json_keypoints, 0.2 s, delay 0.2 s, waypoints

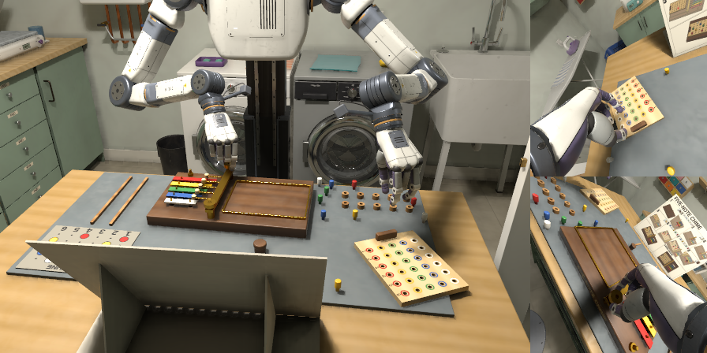R 346 -55 936, 1 0 -100, 88 48 0, 12, tips 13 29 124, 16 67 126, 6 45 69, -10 42 61, -22 41 56. L 561 342 988, -1 0 -100, -91 -41 1, 12, tips 11 -26 124, 21 -72 125, 6 -34 78, -12 -67 121, -18 -33 68. Base. Camera 1418 181 1490, -87 -11 -48, -12 99 -2
{"right": {"points": [344.9, -54.3, 1056.5, 331.5, -62.3, 936.4, 359.7, -47.0, 936.5], "thumb": [12.7, 28.7, 124.4], "index": [16.3, 67.1, 125.5], "middle": [6.4, 44.5, 69.4], "ring": [-10.2, 42.0, 61.1], "little": [-21.7, 40.5, 55.7]}, "left": {"points": [561.5, 341.8, 1107.6, 546.4, 335.1, 987.7, 575.4, 348.1, 987.5], "thumb": [11.1, -26.1, 124.4], "index": [21.1, -72.2, 125.2], "middle": [5.8, -33.5, 78.0], "ring": [-12.4, -66.5, 121.2], "little": [-17.7, -32.7, 67.8]}, "base": [0.0, 0.0, 0.000]}

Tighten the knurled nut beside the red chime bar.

{"right": {"points": [344.9, -54.2, 1057.0, 328.5, -63.8, 936.9, 362.6, -45.4, 937.0], "thumb": [12.0, 24.3, 124.7], "index": [18.1, 71.5, 125.8], "middle": [6.4, 44.5, 68.6], "ring": [-10.2, 42.0, 60.6], "little": [-21.1, 40.6, 55.1]}, "left": {"points": [560.7, 341.7, 1107.7, 546.5, 335.2, 987.7, 574.8, 347.5, 987.7], "thumb": [10.9, -26.3, 124.4], "index": [21.1, -72.1, 125.1], "middle": [5.8, -33.0, 78.8], "ring": [-12.2, -66.2, 120.6], "little": [-17.6, -32.7, 67.7]}}
